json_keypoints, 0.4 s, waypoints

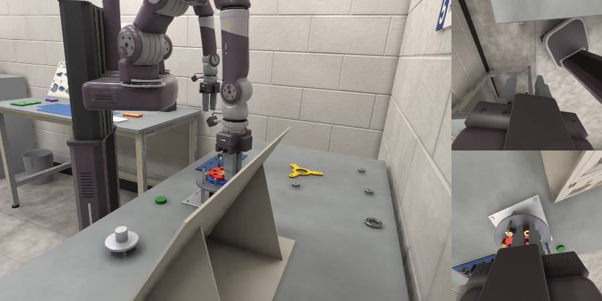R 314 -377 94, 1 -1 -100, -67 -74 0, 13. L 288 324 145, -1 0 -100, -70 -72 1, 40. Base. Camera 202 -1127 409, 11 94 -31, 99 -10 4
{"right": {"points": [312.9, -376.6, 214.0, 324.6, -365.2, 94.0, 302.7, -389.4, 94.0]}, "left": {"points": [289.0, 324.4, 265.2, 267.2, 303.0, 145.4, 308.8, 345.7, 145.0]}, "base": [0.0, 0.0, 0.000]}

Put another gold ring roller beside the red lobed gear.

{"right": {"points": [313.2, -377.3, 214.1, 329.6, -360.1, 94.1, 297.9, -395.7, 94.2]}, "left": {"points": [289.0, 324.7, 265.2, 267.0, 303.1, 145.5, 308.7, 345.7, 145.0]}}
